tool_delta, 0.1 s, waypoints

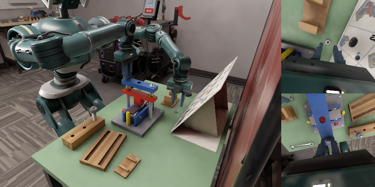R -56 315 718, 0 100 0, -55 0 -84, 18. L 189 467 744, 1 100 0, 89 0 -46, 34. Base. Camera 522, 1 49 87, 100 -1 0

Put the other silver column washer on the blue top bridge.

R500500499501500500514 B501500500
